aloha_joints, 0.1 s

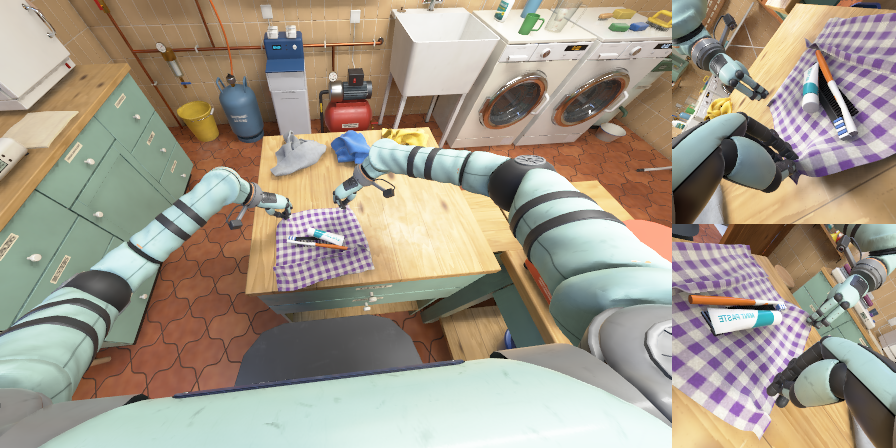R joints 68 37 -81 68 134 -56 -61, 511 -75 861, 6 3 -100, -14 99 2, 0, tips 11 47 100, 17 37 103, 4 34 100. L joints 39 37 -39 89 91 -71 -25, 486 112 868, 10 -1 -99, -19 98 -3, 0, tips 12 -41 101, 19 -48 105, 3 -44 104. Torso joints 310. Base. Head -6 54. Camera 97 -7 1425, 53 -6 -85, -10 -100 1
[0.672, 0.644, -0.686, 1.558, 1.594, -1.247, -0.434, 0.00, 0.012, -0.041, 0.101, 0.019, -0.048, 0.105, 0.003, -0.044, 0.104, 1.190, 0.654, -1.411, 1.180, 2.334, -0.972, -1.060, 0.00, 0.011, 0.047, 0.100, 0.017, 0.037, 0.103, 0.004, 0.034, 0.100, 0.310, 0.000, 0.000, 0.000, -0.100, 0.949]

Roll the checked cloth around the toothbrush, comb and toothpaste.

[0.672, 0.644, -0.686, 1.558, 1.594, -1.247, -0.435, 0.00, 0.018, -0.065, 0.085, 0.016, -0.024, 0.092, 0.004, -0.036, 0.099, 1.188, 0.613, -1.401, 1.095, 2.382, -1.037, -1.071, 0.03, 0.012, 0.033, 0.104, 0.018, 0.045, 0.105, 0.003, 0.046, 0.105, 0.310, 0.000, 0.000, 0.000, -0.100, 0.948]
